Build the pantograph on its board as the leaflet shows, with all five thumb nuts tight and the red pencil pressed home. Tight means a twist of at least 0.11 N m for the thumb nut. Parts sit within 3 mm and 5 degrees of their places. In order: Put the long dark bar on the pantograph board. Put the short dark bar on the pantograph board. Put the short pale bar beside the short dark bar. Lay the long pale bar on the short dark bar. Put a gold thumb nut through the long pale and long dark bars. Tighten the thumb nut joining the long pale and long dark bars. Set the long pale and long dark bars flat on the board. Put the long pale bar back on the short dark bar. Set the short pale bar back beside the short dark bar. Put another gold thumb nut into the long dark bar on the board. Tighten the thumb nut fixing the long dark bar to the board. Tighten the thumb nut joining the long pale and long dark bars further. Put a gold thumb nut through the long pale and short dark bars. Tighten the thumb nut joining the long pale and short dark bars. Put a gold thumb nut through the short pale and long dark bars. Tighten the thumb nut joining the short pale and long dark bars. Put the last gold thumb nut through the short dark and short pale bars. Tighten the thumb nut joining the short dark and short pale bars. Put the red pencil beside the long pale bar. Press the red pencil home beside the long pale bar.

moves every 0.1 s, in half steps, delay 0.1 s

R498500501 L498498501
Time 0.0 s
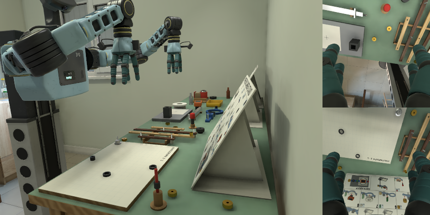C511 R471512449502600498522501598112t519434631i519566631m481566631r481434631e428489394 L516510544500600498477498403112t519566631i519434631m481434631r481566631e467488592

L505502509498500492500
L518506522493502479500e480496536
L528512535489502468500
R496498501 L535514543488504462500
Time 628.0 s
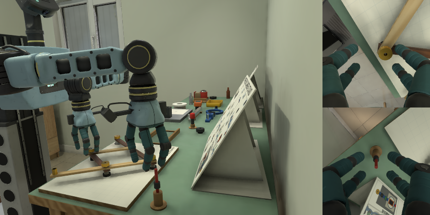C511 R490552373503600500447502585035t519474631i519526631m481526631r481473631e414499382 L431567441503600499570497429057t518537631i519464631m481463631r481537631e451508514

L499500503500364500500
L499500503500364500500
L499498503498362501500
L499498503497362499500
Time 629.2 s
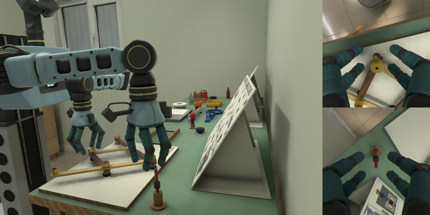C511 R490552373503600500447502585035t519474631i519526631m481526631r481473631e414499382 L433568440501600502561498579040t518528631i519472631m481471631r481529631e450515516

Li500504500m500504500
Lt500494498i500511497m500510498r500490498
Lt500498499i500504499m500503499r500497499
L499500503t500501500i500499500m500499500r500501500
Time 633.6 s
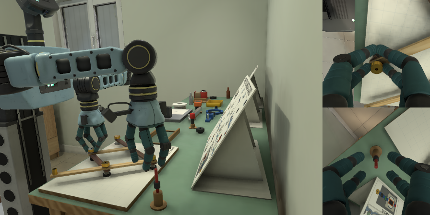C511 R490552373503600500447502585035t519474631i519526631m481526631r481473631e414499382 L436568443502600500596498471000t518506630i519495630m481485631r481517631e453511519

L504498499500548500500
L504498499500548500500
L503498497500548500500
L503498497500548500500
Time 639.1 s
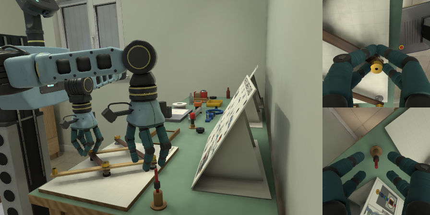C511 R490552373503600500447502585035t519474631i519526631m481526631r481473631e414499382 L436568435498600501412498548000t518506630i519495630m481484631r481517631e449504510

L492498509500548500500
L492498509500548500500
L494498508500548500500
L495498510500548500500
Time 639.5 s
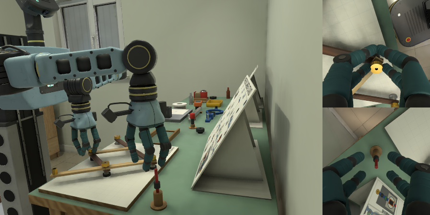C511 R490552373503600500447502585035t519474631i519526631m481526631r481473631e414499382 L435568436498600501429498571000t518506630i519495630m481484631r481517631e449504510

L495498510500548500500e504504505
L495498510500548500500
L495498510500548500500
L495498510500548500500
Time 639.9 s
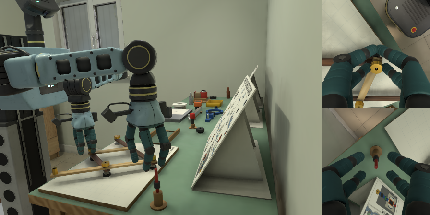C511 R490552373503600500447502585035t519474631i519526631m481526631r481473631e414500382 L434568436499600501449498586000t518506630i519495630m481484631r481517631e450504511

L495498510500548500500
L495498510502548499500
L497498509502548499500
L497498509500548500500
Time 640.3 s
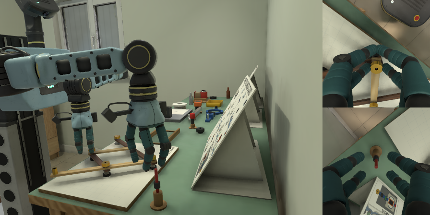C511 R490552373503600500447502585035t519474631i519526631m481526631r481473631e414500382 L433568437499600502479498598000t518506630i519495630m481484631r481517631e450504512

L499498509500546500500
L499498509500532500500
L500500506500518500500
hold
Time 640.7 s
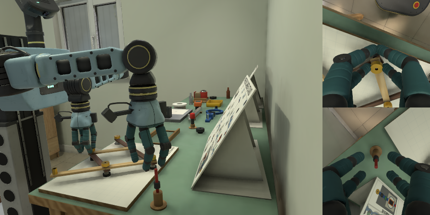C511 R490552373503600500447502585035t519474631i519526631m481526631r481473631e414500382 L433568438500600502505498600000t518506630i519495630m481484631r481517631e451503513

hold
L499498503
hold
hold
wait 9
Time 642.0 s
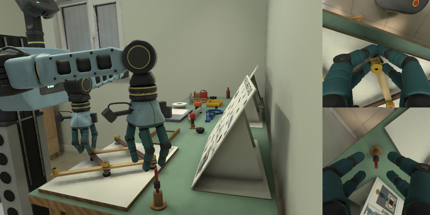C511 R490552373503600500447502585035t519474631i519526631m481526631r481473631e414500382 L433568438500600502508498600000t518506630i519495630m481484631r481517631e451503513

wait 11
Lt500497498i500507496m500512496r500489496
Lt500508500i500494499m500501498r500498498
Lt500517501i500482501m500493500r500506500
Lt500517501i500481501m500491500r500508500
Lt500511501i500485502m500491501r500508501
Lm500495500r500504500
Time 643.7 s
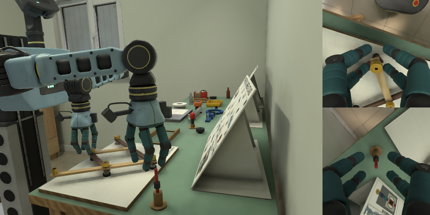C511 R490552373503600500447502585035t519474631i519526631m481526631r481473631e414500382 L433568438500600502508498600023t518521631i519482630m481479631r481522631e451503513

Li500497500m500498500r500501500
Lt500504500i500496500m500497500r500503500
L500498506t500512500i500488500m500489500r500512500
L501498510500496500500m500489500
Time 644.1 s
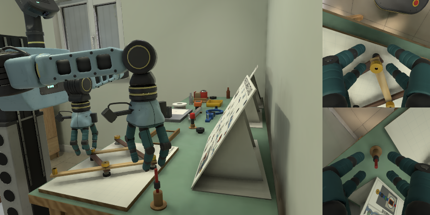C511 R490552373503600500447502585035t519474631i519526631m481526631r481473631e414500382 L433568438500600502508498600035t518526631i519475631m481474631r481526631e451503513

L501496510500464500500
L500496506500420500500
L499498504498384501500
L499498503498368501500i500499500
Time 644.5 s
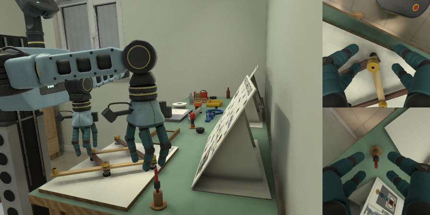C511 R490552373503600500447502585035t519474631i519526631m481526631r481473631e414500382 L433568440499600502490498599056t518536631i519464631m481464631r481537631e452503514

L499500503497364499500e499514503
L499498503500364500500
L499500503497364499500
L499500503497364499500
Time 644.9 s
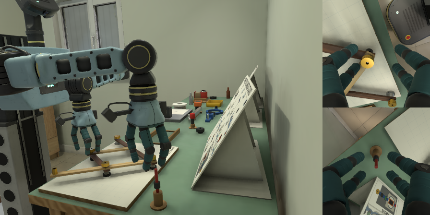C511 R490552373503600500447502585035t519474631i519526631m481526631r481473631e414499382 L434567441498600501423498564057t518537631i519463631m481463631r481537631e452504514

L499498503497364499500
L499498503498364501500
L499498503498364501500
L499500503498362501500
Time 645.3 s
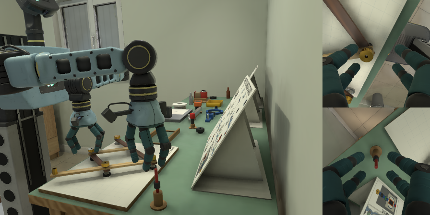C511 R490552373503600500447502585035t519474631i519526631m481526631r481473631e414499382 L433567442499600498401499490057t518537631i519463631m481463631r481537631e452506515

L499500503498362501500
L499498503499362498500
L499498503499364498500
L496498501500364500500
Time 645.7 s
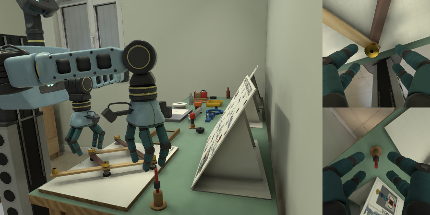C511 R490552373503600500447502585035t519474631i519526631m481526631r481473631e414499382 L432568442500600497438498421057t518537631i519463631m481463631r481537631e451507515

L496498501498364501500
L498498501498364501500
L499498503497364499500
L499500503499362498500e496520499
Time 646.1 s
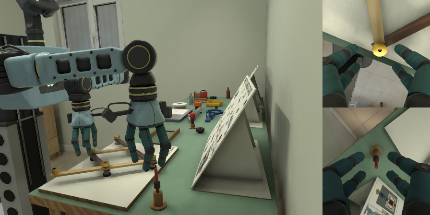C511 R490552373503600500447502585035t519474631i519526631m481526631r481473631e414499382 L431567441502600498513498401057t518537631i519463631m481463631r481537631e451509514

L499500503500362500500
L499500503498364501500
L499498503498364501500
L497498503498364501500
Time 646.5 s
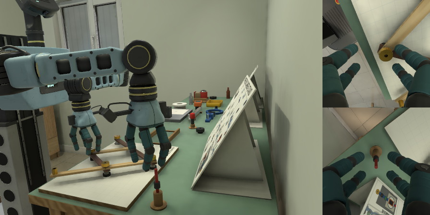C511 R490552373503600500447502585035t519474631i519526631m481526631r481473631e414500382 L431568440503600500580497441057t518537631i519463631m481463631r481537631e450512515

L499498503500362500500
L499500503500364500500
L499500503500364500500
L499498503497366499500t500496500i500504500m500504500r500496500
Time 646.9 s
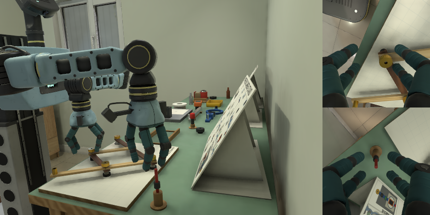C511 R490552373503600500447502585035t519474631i519526631m481526631r481473631e414500382 L431567440503600502599497516057t518537631i519463631m481463631r481537631e450514515

L499500504498394501500t500495500i500505500m500505500r500495500
L500500506498432501500t500492500i500508500m500508500r500492500
L501500508498464501500t500498500i500503500m500503500r500497500
L501500510498478501500t500494499i500509499m500509499r500491499
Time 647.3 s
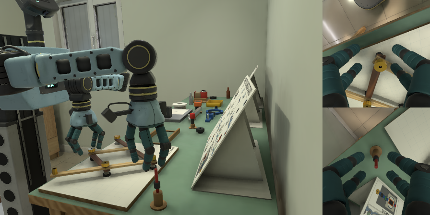C511 R490552373503600500447502585035t519474631i519526631m481526631r481473631e414500382 L432567439502600502571497570050t518533631i519467631m481467631r481534631e449517515

L501500508498486501500t500495500i500505500m500505500r500495500
Li500505500m500505500r500496500
L499500503500498500500t500498500i500504500m500503500r500497500
Lt500494498i500511497m500510498r500490498
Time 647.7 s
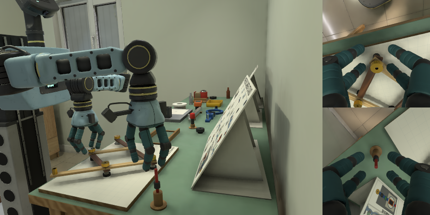C511 R490552373503600500447502585035t519474631i519526631m481526631r481473631e414500382 L433568441501600502560498580035t518526631i519474631m481474631r481526631e450518517

Lt500499500i500502500m500501500r500499500
Li500497501r500501501
Lt500501501i500499501m500500501r500500501
L499500503t500496499i500507498m500507498r500493498
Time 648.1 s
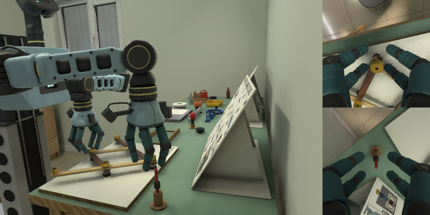C511 R490552373503600500447502585035t519474631i519526631m481526631r481473631e414500382 L433568440501600502561498580029t518523631i519479631m481478630r481523630e450518517

Lt500495500i500505500m500504500r500496500
Li500504501m500504501r500497501
L499500503t500497501i500503501m500502501r500503501
Lt500496500i500504500m500504500
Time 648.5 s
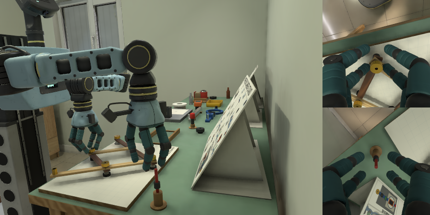C511 R490552373503600500447502585035t519474631i519526631m481526631r481473631e414500382 L433568440501600502561498580021t518519631i519483631m481482631r481519631e450518517

Lt500495500i500505500m500499500r500502500
Lt500495500i500505500m500499500
Lt500495500i500505500
Lt500495500i500505500
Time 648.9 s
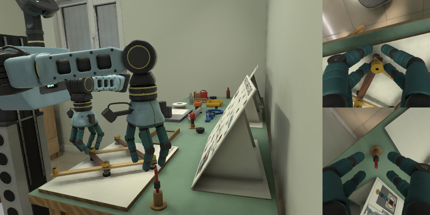C511 R490552373503600500447502585035t519474631i519526631m481526631r481473631e414500382 L433568440501600502561498580011t518514631i519488631m481482631r481521631e450518517

Lt500495500i500505500
Lt500495500i500505500
Lt500495500i500504500
Lt500498499i500503499m500504499r500496499
